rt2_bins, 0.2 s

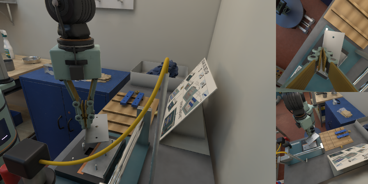R 630 0 113, 1 1 -100, 88 48 1, 2. Camera 899 -373 439, -23 87 -44, 96 28 5

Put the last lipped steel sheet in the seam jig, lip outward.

0 119 113 123 128 129 73 255
